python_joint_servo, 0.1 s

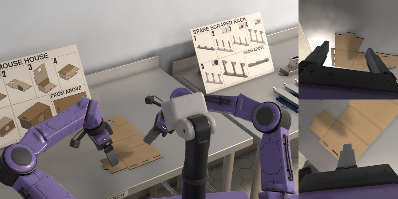R joints 135 11 47 80 -2 -55 153, 566 48 860, 14 53 -84, 96 -27 -1, 0. L joints 145 48 45 104 107 81 128, 506 199 857, 12 -27 -96, 92 40 0, 94. Torso joints 501. Base. Camera -858 234 1916, 84 -11 -53, -13 -99 0
right.servo_j([2.349, 0.188, 0.813, 1.403, -0.030, -0.960, 2.670])
right.gripper.move(0.000)
left.servo_j([2.530, 0.841, 0.785, 1.810, 1.873, 1.419, 2.238])
left.gripper.move(0.094)
torso.move(0.501)
base.move(0.000, 0.000, 0.000)

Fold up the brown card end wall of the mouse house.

right.servo_j([2.315, 0.156, 0.801, 1.381, -0.042, -0.921, 2.654])
left.servo_j([2.497, 0.841, 0.780, 1.831, 1.866, 1.366, 2.276])
